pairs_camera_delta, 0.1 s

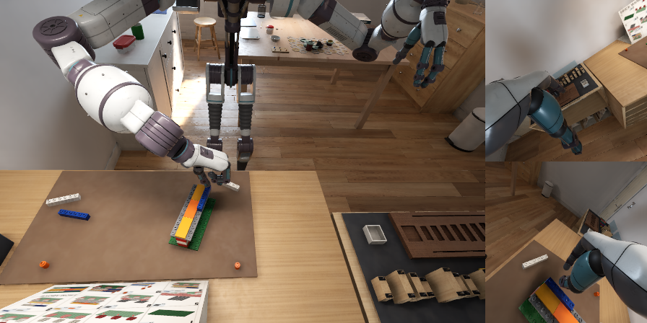R -92 64 743, -5 67 74, 99 -5 12, 7, tips 21 39 153, 23 78 155, 9 55 93. L 531 -294 755, -6 67 74, -6 -75 66, 119, tips 21 13 152, 30 -130 154, 6 -130 154. Base. Camera 748, 6 -67 -74

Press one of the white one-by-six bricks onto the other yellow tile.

R: position x=+13 y=-15 z=+19 rotation rx=+1.4 ry=-10.8 rz=-11.7 grip=-1 thumb thumb_x=+0 thumb_y=+0 thumb_z=+0 index index_x=+0 index_y=+0 index_z=+0 middle middle_x=+0 middle_y=+0 middle_z=+0 | L: position x=+0 y=+1 z=+0 | base forward=+0 left=+0 turn_left=+0.0
